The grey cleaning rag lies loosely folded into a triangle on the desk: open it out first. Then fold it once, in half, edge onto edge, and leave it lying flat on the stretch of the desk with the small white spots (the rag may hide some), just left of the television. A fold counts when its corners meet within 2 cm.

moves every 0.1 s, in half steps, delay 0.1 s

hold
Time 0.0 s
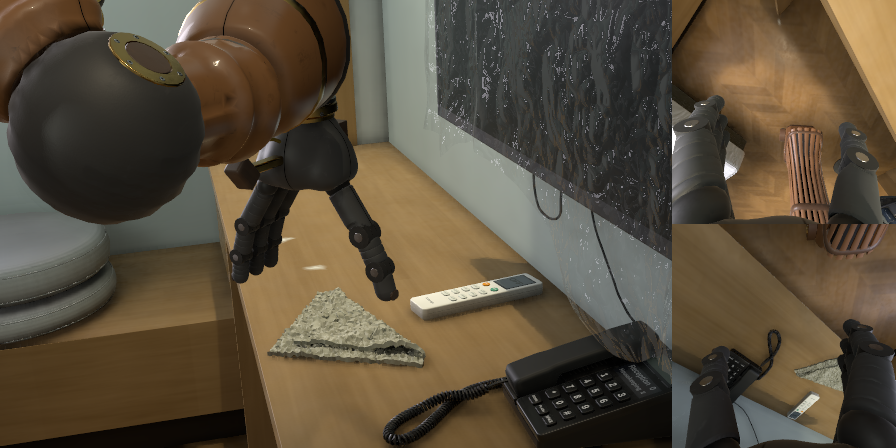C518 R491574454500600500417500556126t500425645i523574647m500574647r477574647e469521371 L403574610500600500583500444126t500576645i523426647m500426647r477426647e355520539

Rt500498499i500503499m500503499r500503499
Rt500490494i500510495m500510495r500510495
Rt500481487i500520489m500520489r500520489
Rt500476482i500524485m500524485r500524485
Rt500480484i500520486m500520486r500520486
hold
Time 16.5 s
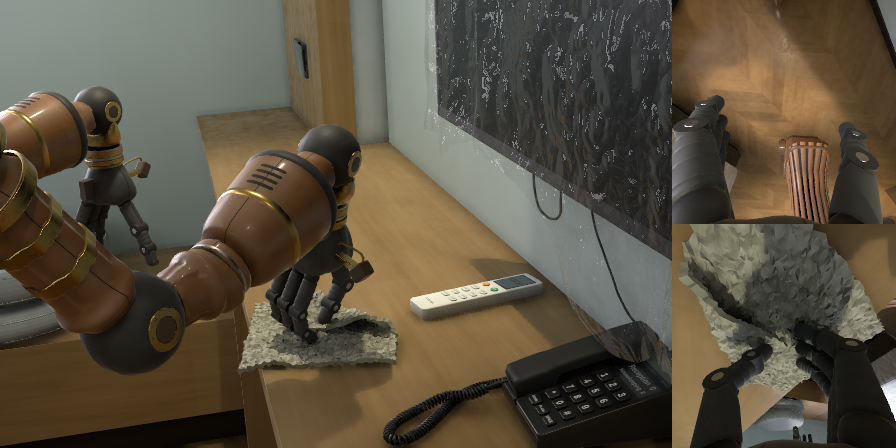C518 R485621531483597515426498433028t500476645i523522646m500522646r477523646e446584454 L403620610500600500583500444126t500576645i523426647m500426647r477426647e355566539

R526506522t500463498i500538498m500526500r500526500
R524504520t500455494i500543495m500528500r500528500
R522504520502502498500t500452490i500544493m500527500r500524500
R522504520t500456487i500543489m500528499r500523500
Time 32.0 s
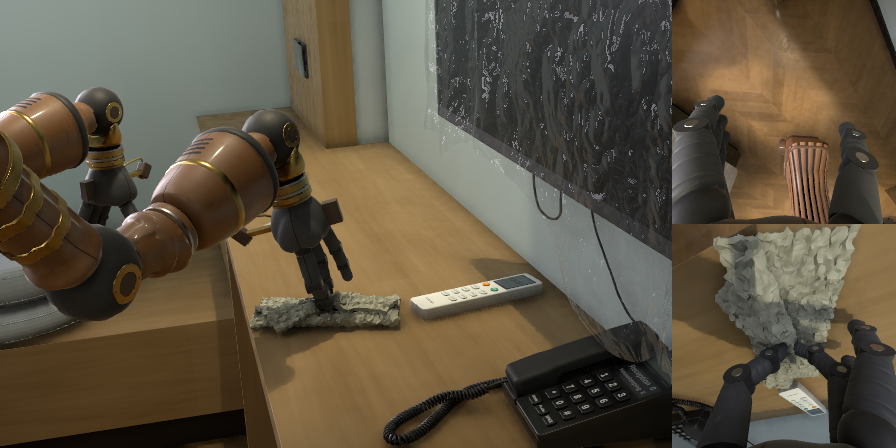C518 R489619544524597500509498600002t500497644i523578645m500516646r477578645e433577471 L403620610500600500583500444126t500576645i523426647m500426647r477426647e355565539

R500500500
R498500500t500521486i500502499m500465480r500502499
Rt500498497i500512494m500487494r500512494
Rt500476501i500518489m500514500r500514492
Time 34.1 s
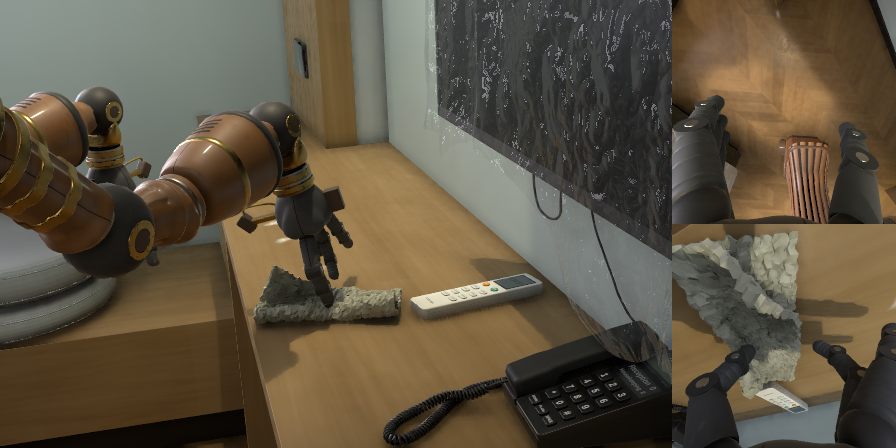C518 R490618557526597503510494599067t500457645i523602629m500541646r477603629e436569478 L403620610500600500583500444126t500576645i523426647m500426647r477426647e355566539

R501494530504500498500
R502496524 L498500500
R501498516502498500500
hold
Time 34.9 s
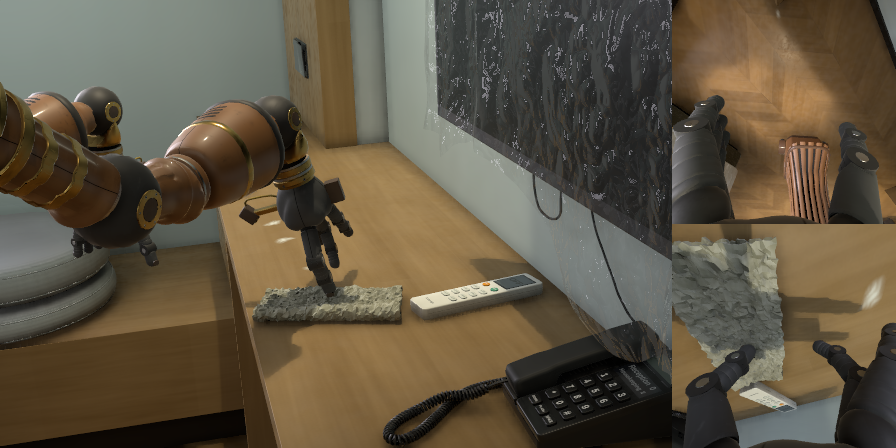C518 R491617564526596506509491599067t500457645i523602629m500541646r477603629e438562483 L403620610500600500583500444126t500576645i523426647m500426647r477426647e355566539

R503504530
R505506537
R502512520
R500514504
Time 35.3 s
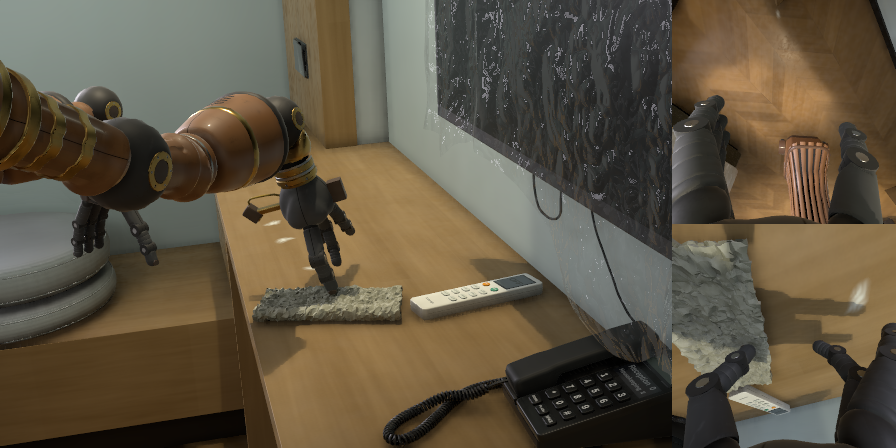C518 R491619570526596506509491599067t500457645i523602629m500541646r477603629e441554487 L403620610500600500583500444126t500576645i523426647m500426647r477426647e355566539

R500508500
R496500504502498498500t500501500
R489498513508496497500
R480498526514492497500
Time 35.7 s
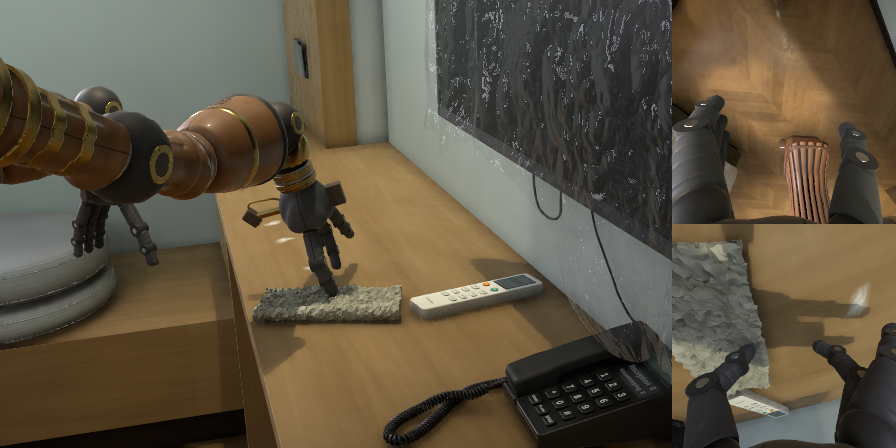C518 R491620570527596508508490599067t500457645i523602629m500541646r477603629e441552488 L403620610500600500583500444126t500576645i523426647m500426647r477426647e355566539

R477494538521488494500
R476492546527484492500
R477492550529484493500
R481494551529484493500
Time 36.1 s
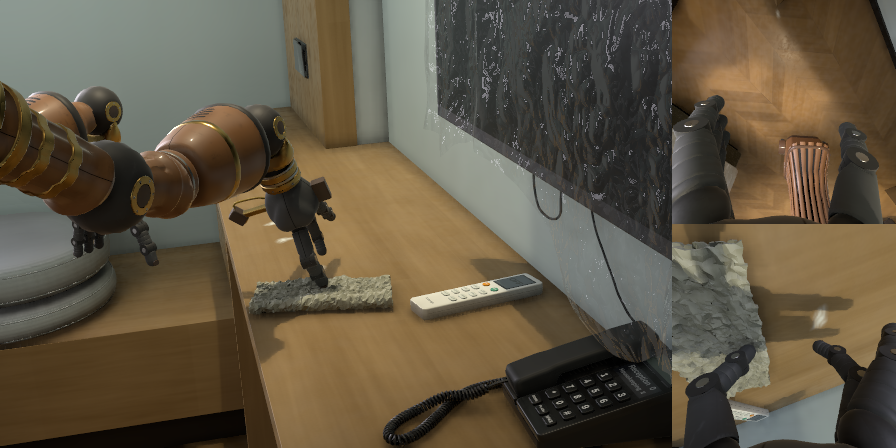C518 R486618579530592526498474596067t500457645i523602629m500541646r477603629e436559486 L403620610500600500583500444126t500576645i523426647m500426647r477426647e355566539

R483494551529482491500
R485494551529482491500t500501500
R489496551529484493500
R491494551529484493500 L500498498
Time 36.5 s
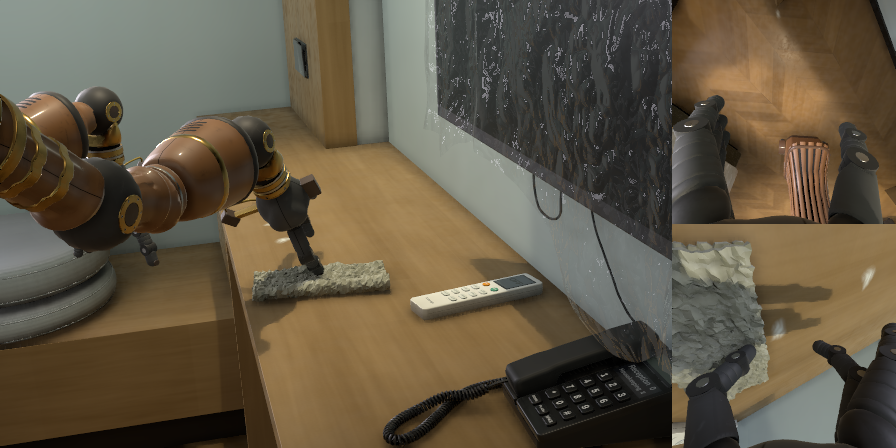C518 R483616591531582548484455588066t500458645i523602629m500541646r477603629e432563484 L403620610500600500583500444126t500576645i523426647m500426647r477426647e355566539

R495496552529482493500
R502498546527484492500 L502500500
R505498535523488494500 L502502500
R502498522516492495500
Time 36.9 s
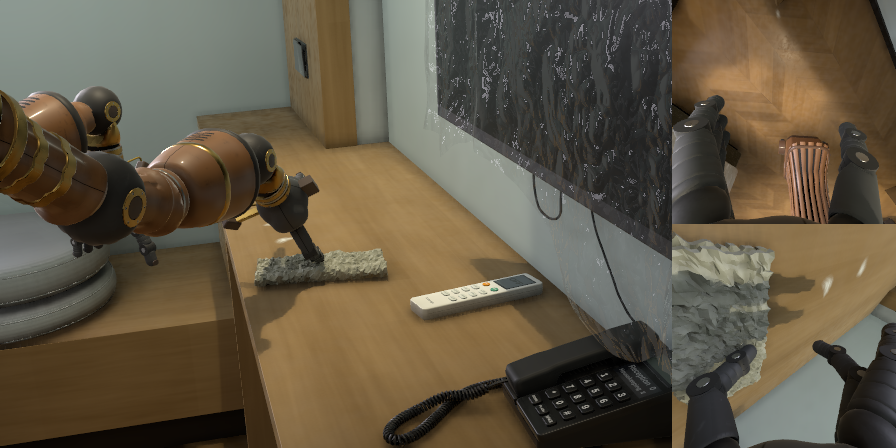C518 R482615602529569566471441575065t500459645i523602629m500541646r477603629e434562485 L403620610500600500583500444126t500576645i523426647m500426647r477426647e355566539

R501498510t500499500 L500498500
hold
R498500502t500498500 L498498500
hold
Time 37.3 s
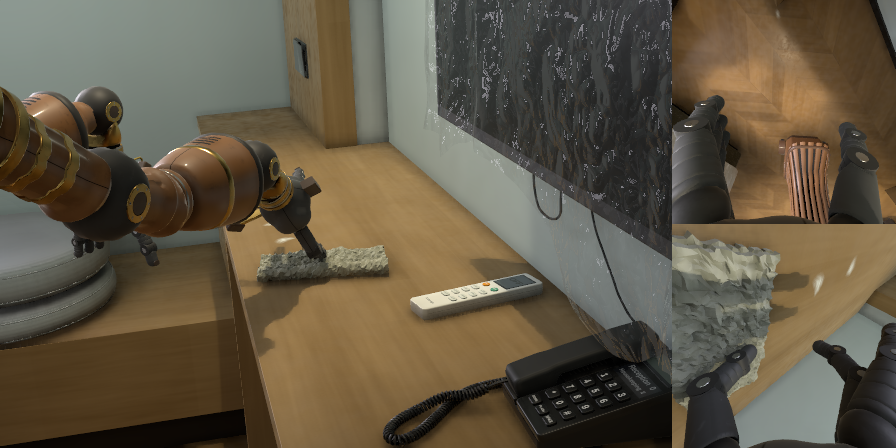C518 R483615604528566570468437571065t500459645i523602629m500541646r477603629e435561485 L403620610500600500583500444126t500576645i523426647m500426647r477426647e355565539

L498500500
R500496498t500498501
R502482498
R505466490498500500500
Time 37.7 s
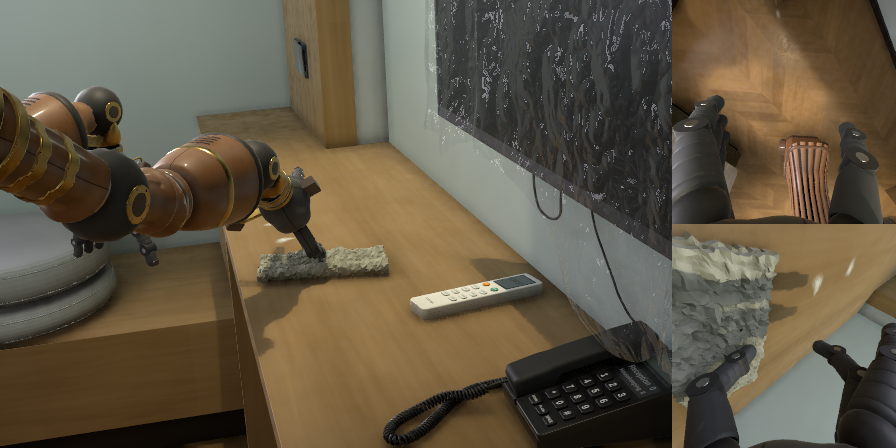C518 R482614604528566570468437571066t500457645i523602629m500541646r477603629e435561485 L403620610500600500583500444126t500576645i523426647m500426647r477426647e355566539

R510450473496498498500
R514444451492496495500t500501499
R519448427487496491500
R520454413483496488500
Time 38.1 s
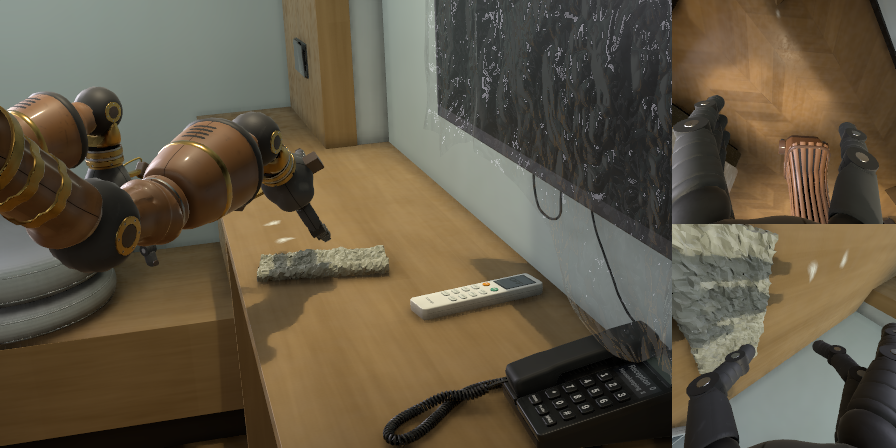C518 R485603596528568568465441573067t500457645i523602629m500541646r477603629e432568481 L403620610500600500583500444126t500576645i523426647m500426647r477426647e355566539

R520458407481494488500
R520456407481494490500
R522456410481494490500
R519460417481494488500
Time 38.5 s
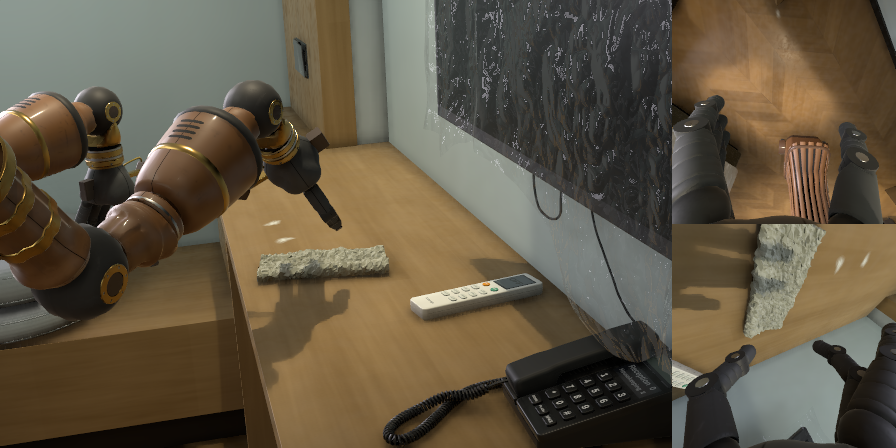C518 R489594576531574560457455578066t500457645i523602629m500541646r477603629e430577472 L403620610500600500583500444126t500576645i523426647m500426647r477426647e355566539

R516470433485496491500
R510480455488498495500
R506490480
hold
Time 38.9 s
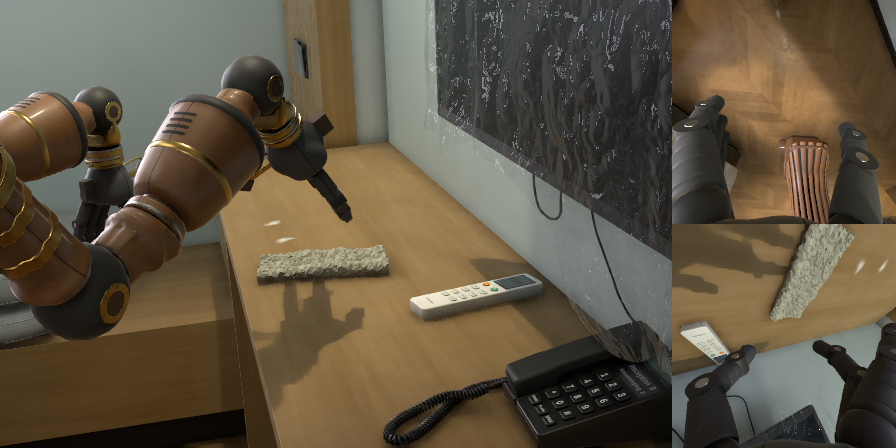C518 R492588563534577553453465581066t500457645i523602629m500541646r477603629e430581468 L403620610500600500583500444126t500576645i523426647m500426647r477426647e355566539

R500498500
hold
hold
hold
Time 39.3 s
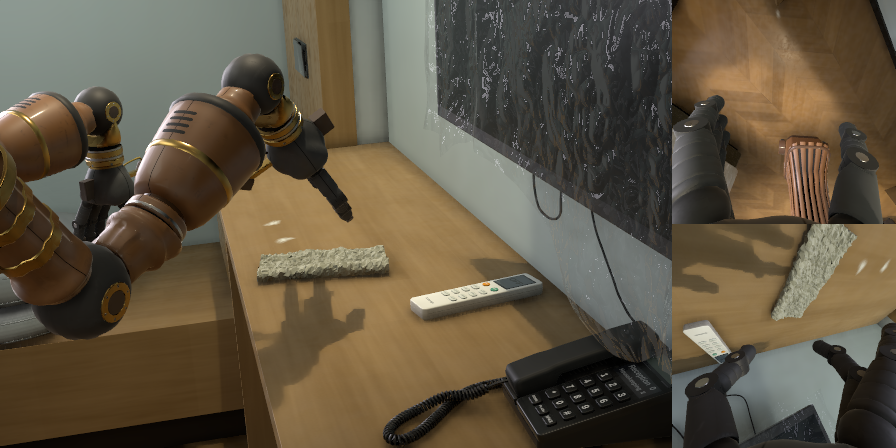C518 R492588563534578553453465581066t500457645i523602629m500541646r477603629e431581468 L403620610500600500583500444126t500576645i523426647m500426647r477426647e355566539

R500500500
hold
hold
hold
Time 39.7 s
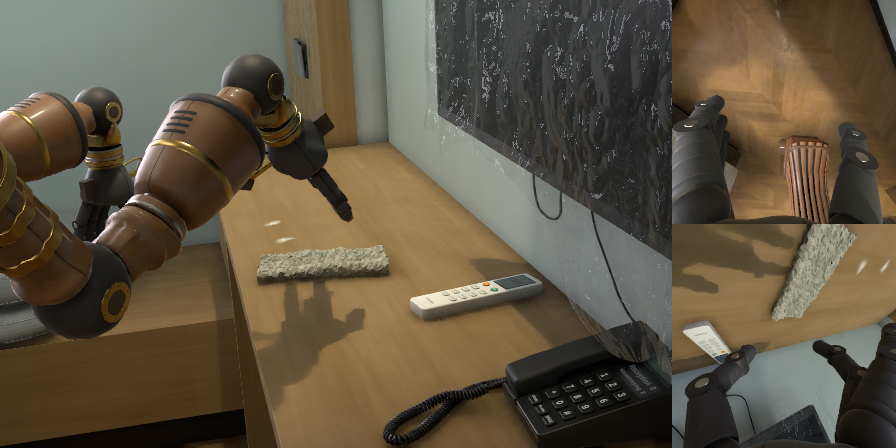C518 R492588563534578553453465581066t500457645i523602629m500541646r477603629e431581468 L403620610500600500583500444126t500576645i523426647m500426647r477426647e355566539

hold
hold
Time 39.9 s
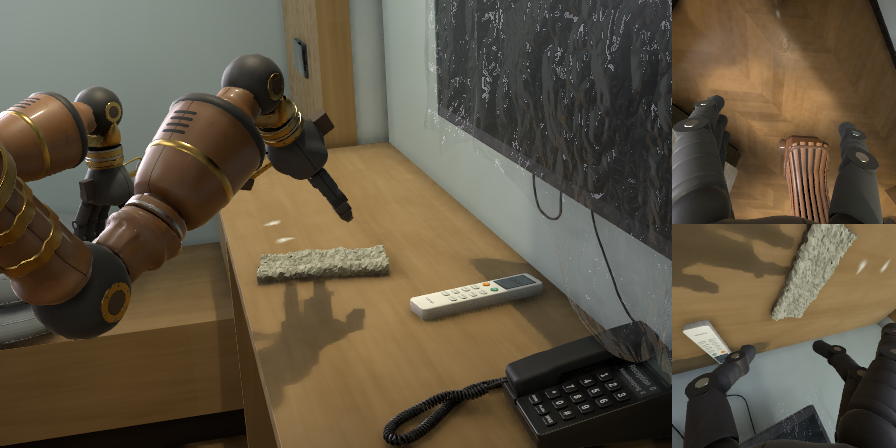C518 R492588563534578553453465581066t500457645i523602629m500541646r477603629e431581468 L403620610500600500583500444126t500576645i523426647m500426647r477426647e355566539

hold
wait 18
R500498500 L500498500
done
